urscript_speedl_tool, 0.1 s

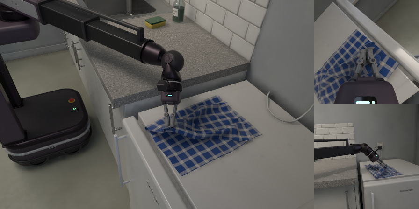R 53 543 524, -3 65 -76, -95 21 22, 2. Camera 1473, 2 66 75, 100 -3 0

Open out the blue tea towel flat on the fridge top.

speedl(in_tool([0.041, -0.032, 0.148, 0.22, -0.50, -0.20]), a=5)
rq_move(255)
